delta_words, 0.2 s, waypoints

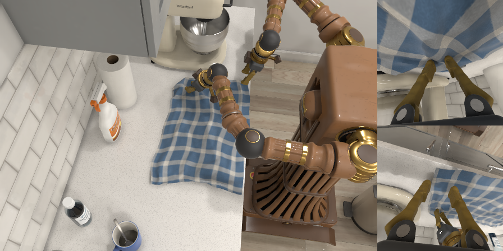R 234 1052 860, -25 97 3, -14 0 -99, 41. L 19 1099 841, -42 83 36, -65 0 -76, 21. Camera 1118, 0 86 51, 100 0 0

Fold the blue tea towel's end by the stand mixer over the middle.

R right 0 L right 1 down 5 near 2 tipaway 0 close 4
